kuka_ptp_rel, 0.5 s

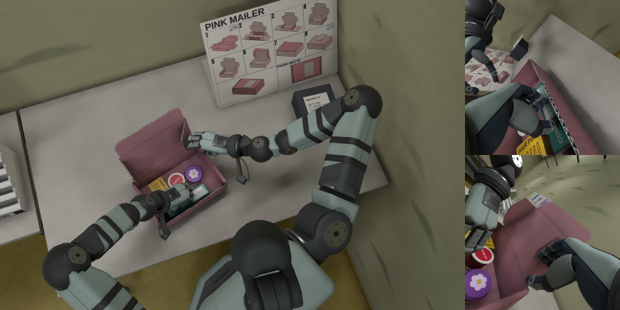R joints 123 60 15 133 -30 25 -98, 466 -162 928, 45 30 -84, 70 47 54, 36, tips 13 15 105, 18 64 105, 3 63 105, -10 64 102. L joints 113 10 38 108 1 -7 -85, 398 -35 832, 0 -1 -100, 1 100 0, 31, tips 13 -19 104, 17 -62 105, 3 -63 105, -11 -64 102. Torso joints 708. Base. Camera 75 55 2143, 24 -22 -95, -66 -75 0

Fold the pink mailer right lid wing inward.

R: PTP_REL {A1 -0.14, A2 -0.54, A3 0.40, A4 -0.22, A5 0.09, A6 0.28, A7 0.53}
R: GRIP(37.4)
R: SET_middle({middle_x 0.6, middle_y 1.2, middle_z 0.5})
L: GRIP(34.1)
